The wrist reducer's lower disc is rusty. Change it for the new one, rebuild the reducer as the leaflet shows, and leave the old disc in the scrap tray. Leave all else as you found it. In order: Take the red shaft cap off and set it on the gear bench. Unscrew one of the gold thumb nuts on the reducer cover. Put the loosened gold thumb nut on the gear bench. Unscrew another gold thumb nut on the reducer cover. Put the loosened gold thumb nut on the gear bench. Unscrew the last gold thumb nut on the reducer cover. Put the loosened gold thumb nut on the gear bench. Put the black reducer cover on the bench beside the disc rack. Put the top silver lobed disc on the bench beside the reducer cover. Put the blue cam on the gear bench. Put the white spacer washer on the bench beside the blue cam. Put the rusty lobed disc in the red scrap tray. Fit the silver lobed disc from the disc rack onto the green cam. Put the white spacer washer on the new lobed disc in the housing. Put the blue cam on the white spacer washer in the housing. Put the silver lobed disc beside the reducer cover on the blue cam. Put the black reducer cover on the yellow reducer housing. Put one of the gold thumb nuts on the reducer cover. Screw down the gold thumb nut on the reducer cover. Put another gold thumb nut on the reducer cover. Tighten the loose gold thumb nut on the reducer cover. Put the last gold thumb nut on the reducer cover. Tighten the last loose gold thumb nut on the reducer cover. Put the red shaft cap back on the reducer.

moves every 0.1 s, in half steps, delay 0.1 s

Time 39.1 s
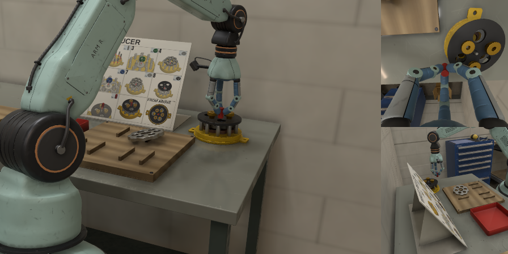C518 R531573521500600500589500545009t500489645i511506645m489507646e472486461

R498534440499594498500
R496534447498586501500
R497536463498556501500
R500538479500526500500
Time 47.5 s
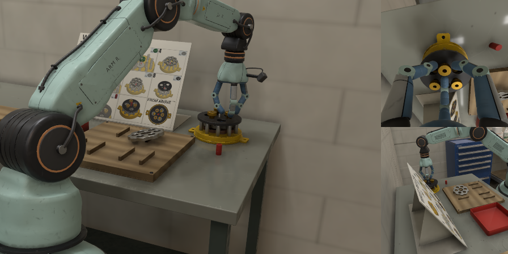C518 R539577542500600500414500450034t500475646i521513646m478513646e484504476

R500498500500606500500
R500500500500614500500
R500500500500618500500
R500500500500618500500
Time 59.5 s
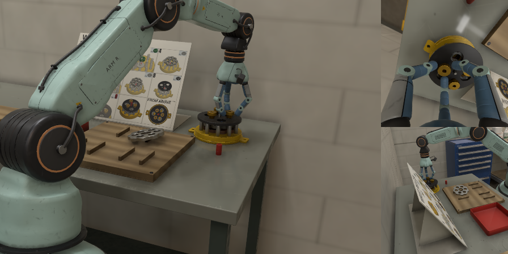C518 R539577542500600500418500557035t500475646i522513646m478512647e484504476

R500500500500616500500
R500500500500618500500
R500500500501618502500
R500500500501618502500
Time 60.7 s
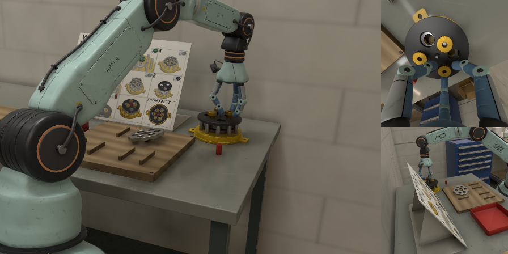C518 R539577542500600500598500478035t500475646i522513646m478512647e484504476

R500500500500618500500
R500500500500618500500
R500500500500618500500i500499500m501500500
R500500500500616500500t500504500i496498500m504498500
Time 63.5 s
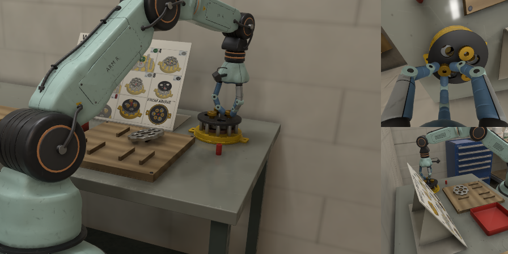C518 R540577542500600501433499574023t500481646i517510646m484509646e484504476

R500500500499384498500
R500498500500382500500t500511495i487489492m515495493
R500498500500384500500i488490492m514495493
R499500498500384500500t500505498i494495497m507498497
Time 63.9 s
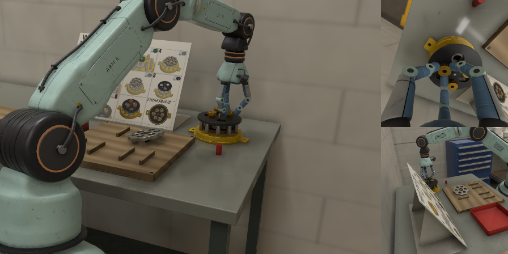C518 R539577542500600501400500506023t500481646i517510646m484509646e484504476

R499498498500384500500t500499500i499500500m499499500
R500498500500414500500t500497500i502501500m498501500
R500500500500460500500t500497500i503502500m497502500
hold
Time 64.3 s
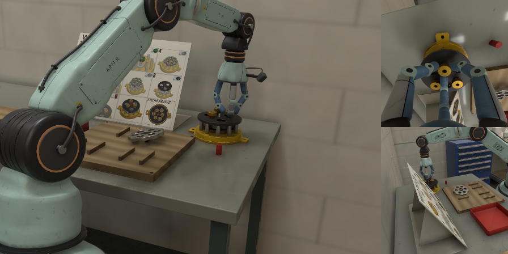C518 R539577542500600500415500447029t500477646i519512646m481510646e484504476

hold
Rt500499500i502501500m498501500
R500500500500512500500t500498500m498501500
R500500500500554500500
R500500500500596500500t500499501m499501501
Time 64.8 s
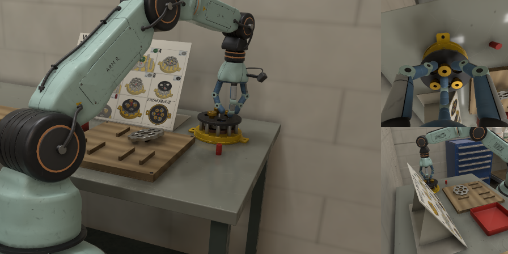C518 R539577542500600500411500455033t500476646i521513646m479511646e484504476

R500500500500614500500t500499501
R500500500500616500500
R500500500500618500500
R500500500500618500500
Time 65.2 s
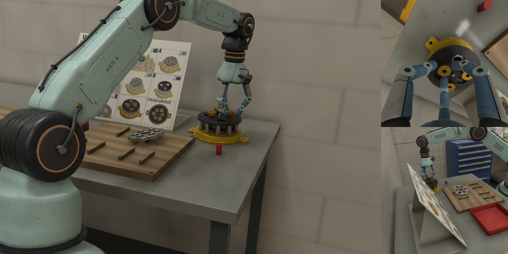C518 R539577542500600501407500538035t500475647i522513646m478512647e484504476

R500500500500616500500
R500502500500618500500
R500502500500616500500
R500500500501618502500
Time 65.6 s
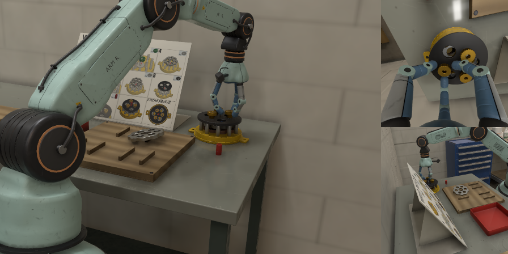C518 R539577542501600501480500598035t500475647i522513646m478512647e483504476

R500500500501618502500
R500500500500618500500
R500500500500618500500
R500500500500616500500
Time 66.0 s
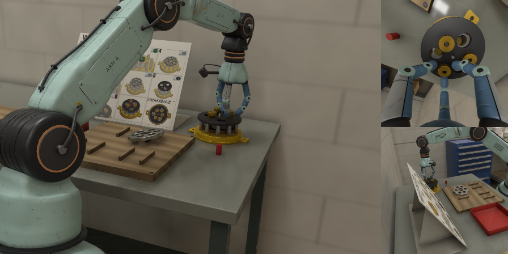C518 R539577542501600500554499584035t500475647i522513646m478512647e483504476

R500500500500618500500
R500500500500618500500
R500500500501616502500
R500500500500616500500
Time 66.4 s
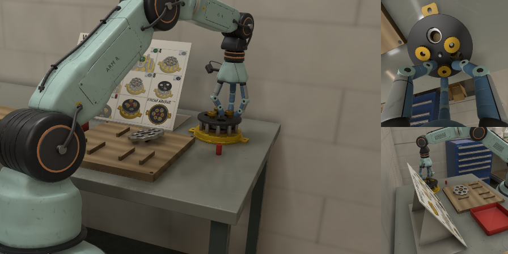C518 R539577542500600500599500511035t500475647i522513646m478512647e484504476

R500500500500618500500
R500500500502618499500
R500500500500618500500
R500500500500618500500t500505500i497498501m505497500
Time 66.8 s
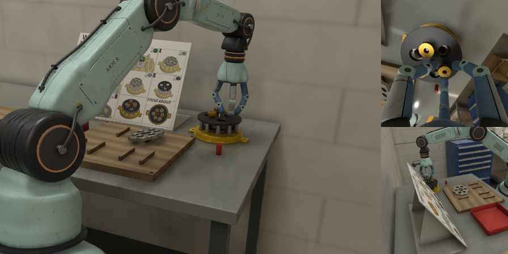C518 R539577542500600501571500430035t500475647i522513646m478512647e484504476

R500500500500618500500
R500500500500618500500t500506500i496497500m505497500
R500500500500616500500t500502500m502499500
R500500500500594500500t500505498i494496497m506496497
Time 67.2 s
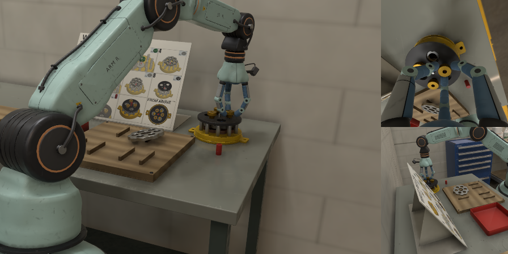C518 R539577542500600501481501402026t500480647i519510647m482511647e484504476

R500500500500512500500t500509495i488494494m512492493
R500500500500426500500t500513493i483492491m517490490
R500500500499388498500t500512494
R500498500499382498500
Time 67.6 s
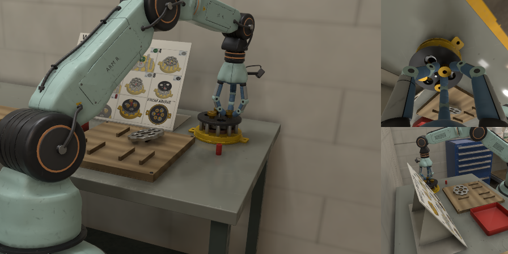C518 R539577542500600500513500401023t500482646i517510646m483509646e484504476

R500498500500384500500
R500498500500384500500m517492491
R500498500500382500500
R500498500500384500500
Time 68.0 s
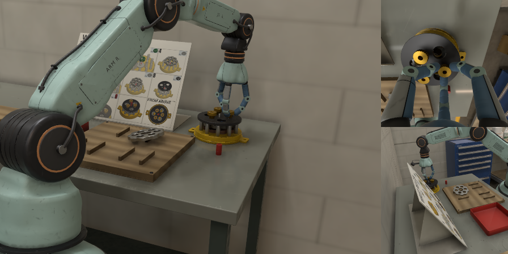C518 R539577542500600500578500437023t500482646i517510646m483508646e483504476

R500498500500382500500
R500498500500384500500
R500498500500382500500
R500498500500384500500
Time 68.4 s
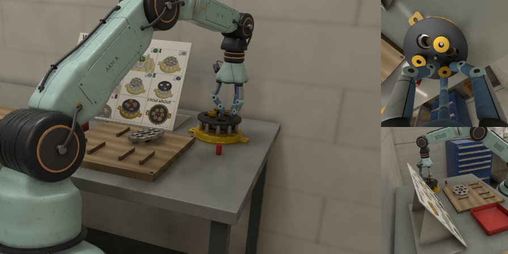C518 R539577542500600500598499520023t500482646i517510646m483508646e483504476

R500498500500382500500t500511495m518493491
R501498502500382500500
R501498502500382500500
R500498500500384500500
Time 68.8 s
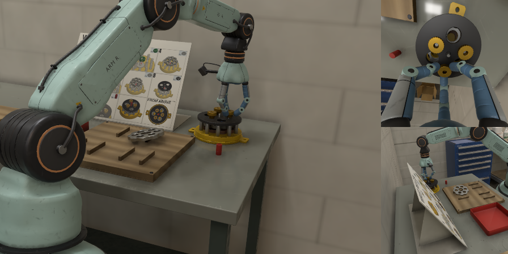C518 R539577542500600501536499593023t500481646i517510646m483509646e484504476

R500498500500384500500
R501498502500384500500
R498498501500380500500
R498498501499384498500
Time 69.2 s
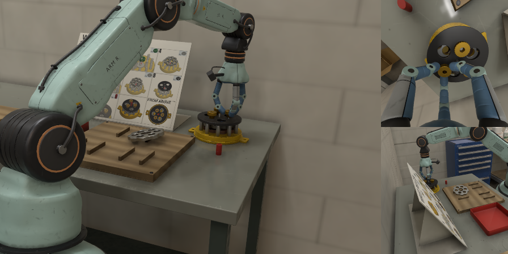C518 R540577542500600501461499592023t500481646i517509646m483509646e484504476

R500498500499382498500
R500498500500382500500
R500498500500384500500
R500498500500382500500
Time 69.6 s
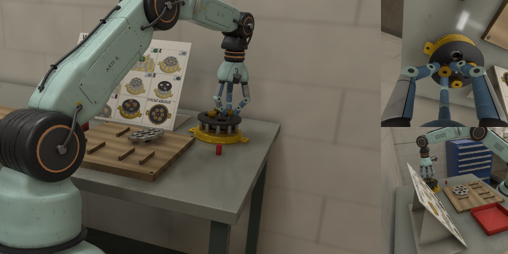C518 R539576542500600501404500528023t500481646i517509646m483509646e484504476

R500496500500382500500
R500496500500394500500
R500498500499436498500
R500500500499480498500
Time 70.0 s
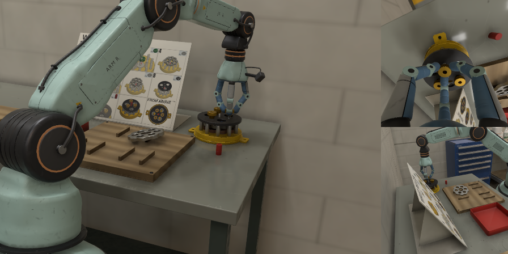C518 R539576542500600501413500451023t500481646i517509646m483509646e484504476

Rt500509496i488494494m515494492
Rt500507497i490495496m513495494
R500494500
R500476500m512495494
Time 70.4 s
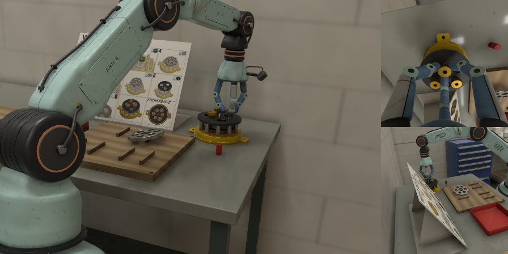C518 R539576542500600500415501448023t500481646i518510646m484510646e484504476

R499458498i488495495
R502454493500508500500
R504460486500524500500
R508482477501558502500
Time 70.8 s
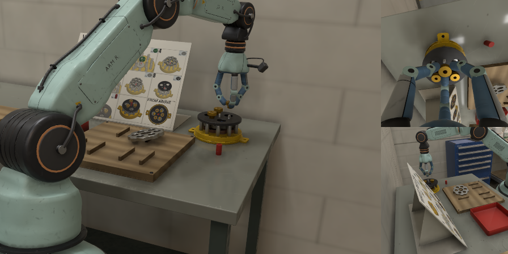C518 R540567541501600500412501452023t500481646i518510646m484510646e483502474

R510502470501588502500t500508497i487495494m512493494
R510514464500600500500t500509496i485494493m514492493
R511518461498600501500t500510496i483493492m515492492
R511522461498602501500t500511495m516492491
